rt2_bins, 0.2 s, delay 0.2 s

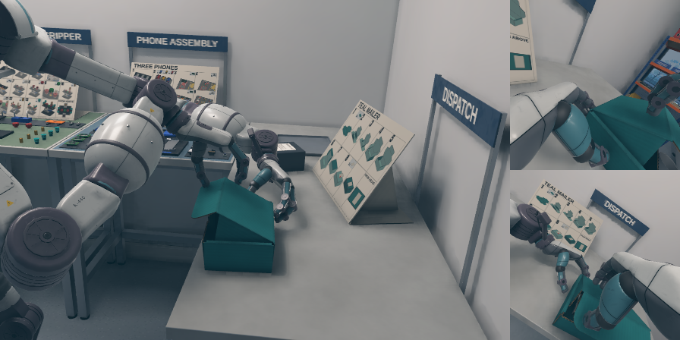R 665 76 1004, 21 0 -98, 98 0 21, 65, tips 21 15 154, 30 101 154, 6 100 154. L 769 120 904, -43 -73 -53, -86 51 0, 85, tips 21 -6 153, 30 -111 155, 6 -111 154. Base. Camera 762 -1023 1447, -1 93 -36, 100 3 4

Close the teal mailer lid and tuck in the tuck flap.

0 129 127 124 128 123 128 119 128 128 128 128 128 128 128 128 128 128 128 128 128 128 128 75 128 128 128 128 128 128 128 128 128 128 128 128
